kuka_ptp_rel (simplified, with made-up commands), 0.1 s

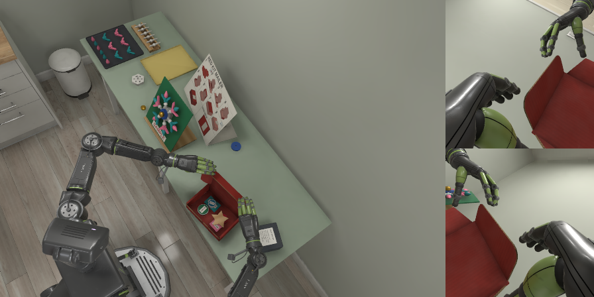R joints 96 45 -104 69 16 42 58, 647 -134 1099, 53 63 -56, 0 66 75, 94, tips 15 -6 125, 21 102 125, 4 104 125, -12 103 122, -28 102 103. L joints 89 55 -92 102 115 3 -48, 606 112 1098, 71 -42 -56, -22 63 -75, 96, tips 15 9 124, 21 -102 125, 4 -102 125, -13 -103 121, -27 -100 105. Torso joints 396. Base. Camera 224 -346 2444, 34 34 -88, 82 -57 10

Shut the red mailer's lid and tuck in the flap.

R: PTP_REL {A1 -1.02, A2 -0.97, A3 0.63, A4 -1.28, A5 0.45, A6 0.34, A7 -0.63}
R: GRIP(83.1)
R: SET_thumb({thumb_x 0.1, thumb_y 8.5, thumb_z 1.9})
R: SET_index({index_x 0.0, index_y -3.4, index_z 1.4})
R: SET_ring({ring_x 0.0, ring_y -1.6, ring_z 0.0})
R: SET_little({little_x 0.0, little_y -1.8, little_z 0.9})
L: PTP_REL {A1 -1.74, A2 -0.96, A3 1.56, A4 -1.14, A5 -0.90, A6 -0.05, A7 0.00}
L: GRIP(86.9)
L: SET_thumb({thumb_x 0.1, thumb_y -1.0, thumb_z 0.0})
L: SET_index({index_x 0.0, index_y 0.9, index_z 0.2})
L: SET_middle({middle_x 0.0, middle_y 1.0, middle_z 0.0})
L: SET_ring({ring_x 0.0, ring_y 1.4, ring_z 0.0})
